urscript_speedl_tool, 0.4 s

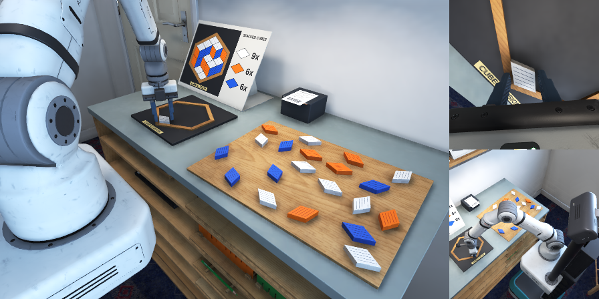R -218 434 882, 0 100 0, 98 0 20, 42. Base. Camera 466, -1 54 84, 100 2 0

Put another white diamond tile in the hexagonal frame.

speedl(in_tool([-0.010, 0.012, -0.065, 0.00, 0.00, 0.06]), a=5)
rq_move(150)
set_base([0.000, 0.000, 0.000])
